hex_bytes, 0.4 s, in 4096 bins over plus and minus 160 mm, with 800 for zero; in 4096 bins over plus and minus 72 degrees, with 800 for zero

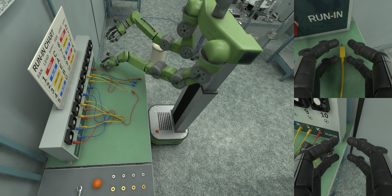R -219 723 1044, -76 56 -33, -40 1 92, 15, tips 18 -16 147, 18 15 147, -18 16 146, -18 -16 147. L -272 913 939, -80 57 16, 20 0 98, 15, tips 18 15 146, 18 -15 147, -18 -16 147, -18 15 146. Base. Camera 941, 9 82 56, 99 -11 0

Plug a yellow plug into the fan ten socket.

800800800800800800E1C8008008008008008008008008008008008008008008008008067FFF5D8007BF8008008457FF80083F7FE8007C1801800800800
